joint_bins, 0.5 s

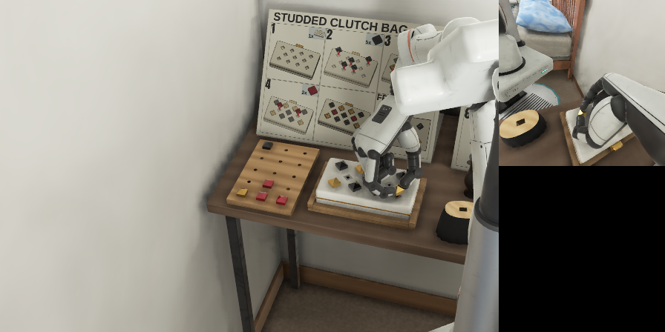R joints 17 25 97 -12 111 -151, 463 -52 49, -34 -8 -94, -15 99 -3, 4, tips 24 47 155, 26 82 157, 9 63 95, -14 60 84, -30 58 76. Torso joints 355. Camera -431 504 1026, 73 -21 -65, -34 -94 -9

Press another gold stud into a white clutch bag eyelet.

130 128 133 137 117 134 0 128 128 128 128 128 128 128 128 128 128 128 128 128 128 128 128
